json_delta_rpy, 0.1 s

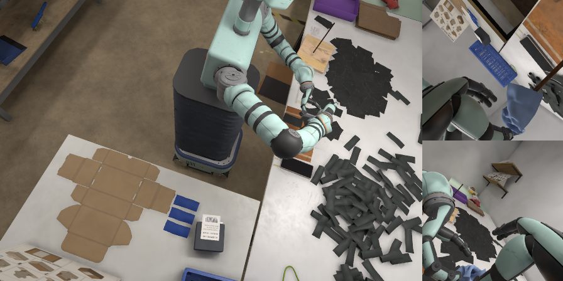R 479 -78 1020, 9 43 -90, 48 77 41, 81, tips 13 -10 103, 18 88 105, 3 89 106. L 470 -50 959, 85 -51 -14, 52 85 3, 47, tips 12 -10 105, 18 -69 105, 3 -69 105. Base. Camera 89 -830 1992, -4 42 -91, 95 29 10

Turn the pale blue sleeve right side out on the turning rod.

{"left": {"position": {"x": 2.5, "y": -1.7, "z": -0.6}, "grip": 0.69}}
